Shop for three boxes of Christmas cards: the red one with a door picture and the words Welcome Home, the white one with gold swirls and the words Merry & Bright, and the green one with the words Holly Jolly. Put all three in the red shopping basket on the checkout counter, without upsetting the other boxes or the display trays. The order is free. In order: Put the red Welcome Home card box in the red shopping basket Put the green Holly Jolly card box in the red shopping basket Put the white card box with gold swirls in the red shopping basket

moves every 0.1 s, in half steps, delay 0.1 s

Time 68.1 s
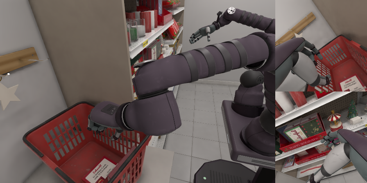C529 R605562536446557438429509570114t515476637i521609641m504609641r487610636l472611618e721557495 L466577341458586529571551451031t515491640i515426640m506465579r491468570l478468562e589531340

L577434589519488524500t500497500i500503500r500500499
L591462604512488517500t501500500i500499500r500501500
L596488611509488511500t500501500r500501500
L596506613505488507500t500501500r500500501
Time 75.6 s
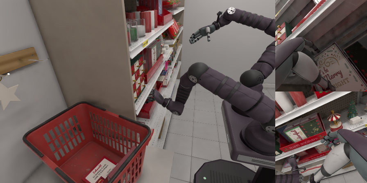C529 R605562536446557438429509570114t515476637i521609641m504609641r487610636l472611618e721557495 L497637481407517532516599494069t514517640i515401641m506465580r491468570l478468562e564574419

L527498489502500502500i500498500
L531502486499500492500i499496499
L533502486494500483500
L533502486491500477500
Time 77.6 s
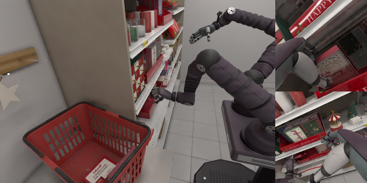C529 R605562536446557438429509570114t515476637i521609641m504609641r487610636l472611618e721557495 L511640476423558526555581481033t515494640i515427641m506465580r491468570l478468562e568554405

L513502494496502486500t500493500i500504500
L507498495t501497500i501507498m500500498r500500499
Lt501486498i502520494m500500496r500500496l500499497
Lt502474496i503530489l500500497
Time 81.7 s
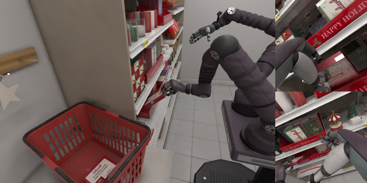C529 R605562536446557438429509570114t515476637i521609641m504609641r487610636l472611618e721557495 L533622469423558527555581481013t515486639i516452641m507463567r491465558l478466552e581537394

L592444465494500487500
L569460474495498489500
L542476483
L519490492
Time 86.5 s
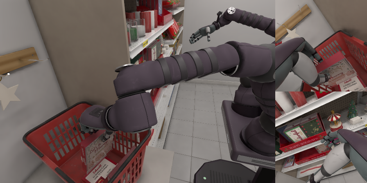C529 R605562536446557438429509570114t515476637i521609641m504609641r487610636l472611618e721557495 L456593344471593521576536446014t514486639i515453641m507462565r491463557l477464552e574539345

L493572507491498489500
L496544502
L500522502
hold
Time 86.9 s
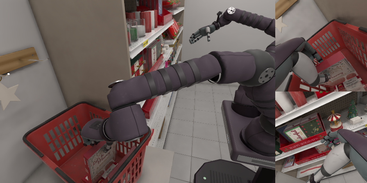C529 R605562536446557438429509570114t515476637i521609641m504609641r487610636l472611618e721557495 L455605345477596516579528445014t514486639i515453641m507462565r491463557l477464552e570542347

hold
hold
hold
hold
hold
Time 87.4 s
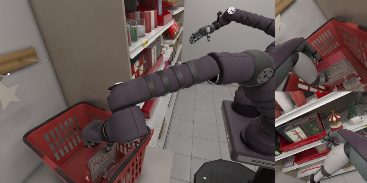C529 R605562536446557438429509570114t515476637i521609641m504609641r487610636l472611618e721557495 L455606345477596516579528445014t514486639i515453641m507462565r491463557l477464552e570542347

L504496500
hold
hold
L502496500500502500500
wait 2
L502498500
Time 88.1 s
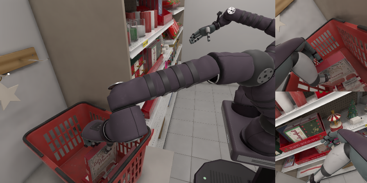C529 R605562536446557438429509570114t515476637i521609641m504609641r487610636l472611618e721557495 L455605346477596516578528445014t514486639i515453641m507462565r491463557l477464552e570542347

L502502500
L502508500
L502512498
L502512498
L504512498
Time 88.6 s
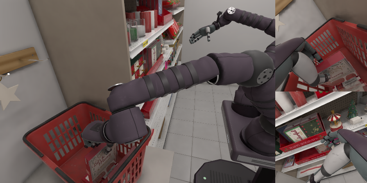C529 R605562536446557438429509570114t515476637i521609641m504609641r487610636l472611618e721557495 L455607345477596516578528444014t514486639i515453641m507462565r491463557l477464552e570542346

L504512500
L504514500
L502514500
L502498500
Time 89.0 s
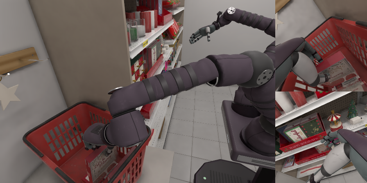C529 R605562536446557438429509570114t515476637i521609641m504609641r487610636l472611618e721557495 L456609345477596516578528445014t514486639i515453641m507462565r491463557l477464552e570542346

hold
hold
hold
hold
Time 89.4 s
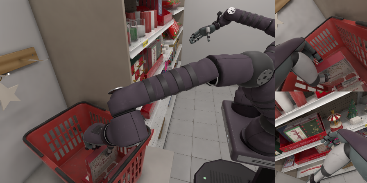C529 R605562536446557438429509570114t515476637i521609641m504609641r487610636l472611618e721557495 L455609345477596516578528444014t514486639i515453641m507462565r491463557l477464552e570542346

hold
Lt503467493i507534478
L504498498t501484498i503517492
Lt500501500i500499500
L506498497
L506496497t500501499i500497500
L507496495
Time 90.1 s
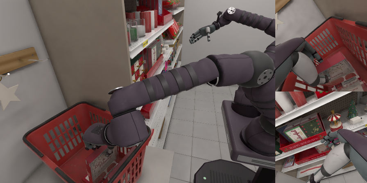C529 R605562536446557438429509570114t515476637i521609641m504609641r487610636l472611618e721557495 L456608345477596516578528444018t514489640i515450641m507462565r491463557l477464552e570542346

L515494490t500504500i500492500m500501502r500501501l500501501
L524492483t501507500i500481499m500502506r500502506l500502505
L530486478t501512500i500475499m500501505r500504508
L530482478t501503500i500487500m500502509r500504508l500502506
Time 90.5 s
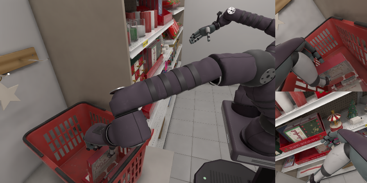C529 R605562536446557438429509570114t515476637i521609641m504609641r487610636l472611618e721557495 L459608343477596516578528444034t515497639i515432640m507464570r491466563l477466556e572540345

L524470483t500504500i500491500m500500508r500502506l501501505
L517462488t500497500i500495500m500501508r500500505l501502506
L513452492502500502500t500496500r500500503
L509444495505500505500t500497500i500496500l500501502
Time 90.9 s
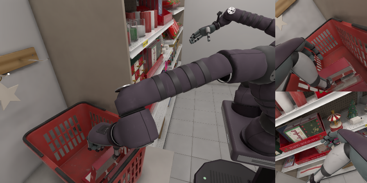C529 R605562536446557438429509570114t515476637i521609641m504609641r487610636l472611618e721557495 L461603341477596516578528445040t515498639i515423640m507465579r491468569l478468562e576538344

L511430495507500511500
L513414492512500517500t500506500i500493500
L520396485515500522500t500508500i500492500
L532386480519500526500t500506500i500494500
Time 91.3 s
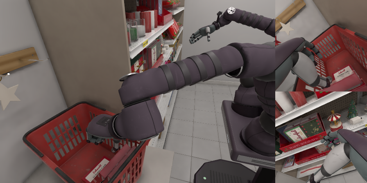C529 R605562536446557438429509570114t515476637i521609641m504609641r487610636l472611618e721557495 L463592341471594520576535446043t515499639i515417640m507465580r491468570l478468563e581535341

L545382470522500530500t500512500i500488500
L560384461522500530500t500505500i500494500
L574396447521500528500t500514500i500486500
L587410437519500526500t500505500i500495500
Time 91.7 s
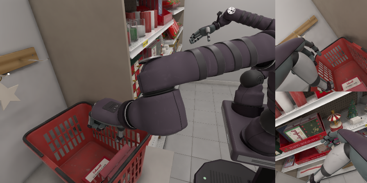C529 R605562536446557438429509570114t515476637i521609641m504609641r487610636l472611618e721557495 L469574336457585530570552451059t515510640i515406640m507465580r491468570l478468563e593531336

L591428437517500522500t500510499i500488500
L587442439514500518500i500494500
L572454449512500515500t500508498i500492500
L558466459509500511500
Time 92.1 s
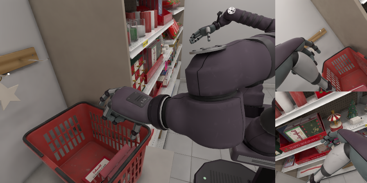C529 R605562536446557438429509570114t515476637i521609641m504609641r487610636l472611618e721557495 L482562327447576537563565456076t515521639i515394641m507465580r491468570l478468563e605528333

L535478476
L519490488502502504500
hold
L502500498
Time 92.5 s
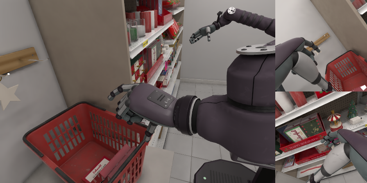C529 R605562536446557438429509570114t515476637i521609641m504609641r487610636l472611618e721557495 L488558323444573539560568458082t515525637i515391641m507465580r491468570l478468563e609527333

hold
hold
hold
hold
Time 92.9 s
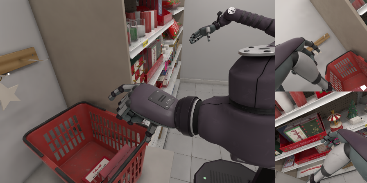C529 R605562536446557438429509570114t515476637i521609641m504609641r487610636l472611618e721557495 L488558323444573540559569458082t515525637i515391641m507465580r491468570l478468563e608527333

hold
hold
hold
hold
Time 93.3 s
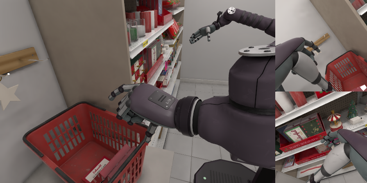C529 R605562536446557438429509570114t515476637i521609641m504609641r487610636l472611618e721557495 L488558323444573540560568458082t515525637i515391641m507465580r491468570l478468563e608527333

hold
hold
hold
hold
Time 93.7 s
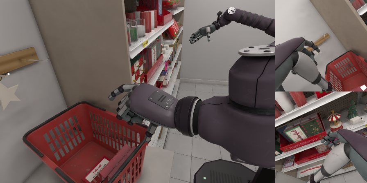C529 R605562536446557438429509570114t515476637i521609641m504609641r487610636l472611618e721557495 L488558323444573540560568458082t515525637i515391641m507465580r491468570l478468563e608527333

done
